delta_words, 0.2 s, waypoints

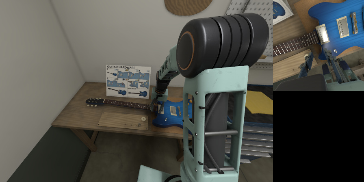R 144 569 434, 1 100 0, 97 -1 -24, 47. Base. Head 15 42. Camera 688, 0 67 74, 100 0 0

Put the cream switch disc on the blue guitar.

R left 36 down 2 near 7 ccw 1 B500500500
